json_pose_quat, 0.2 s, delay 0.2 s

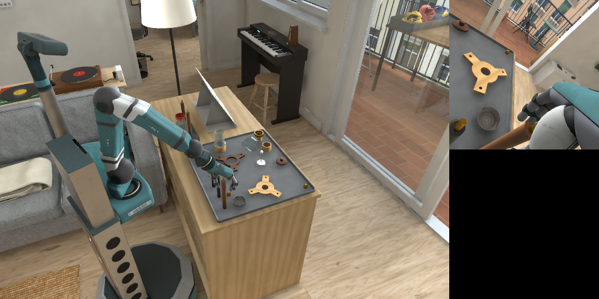R 364 -320 147, 0 0 -100, 66 -75 0, 42, tips 15 18 124, 21 76 125, 4 75 125. Base. Camera -251 -1056 1094, 51 60 -62, 74 -67 -4
{"arm": {"position": [0.364, -0.320, 0.147], "rotation": [0.000, -0.935, -0.356, 0.001], "gripper": 0.042, "thumb": [0.015, 0.018, 0.124], "index": [0.021, 0.076, 0.125], "middle": [0.004, 0.075, 0.125]}, "base": [0.000, 0.000, 0.000]}

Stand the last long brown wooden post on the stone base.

{"arm": {"rotation": [0.000, -0.935, -0.355, 0.001], "gripper": 0.030, "thumb": [0.015, 0.024, 0.124], "index": [0.021, 0.068, 0.125], "middle": [0.004, 0.068, 0.125]}}
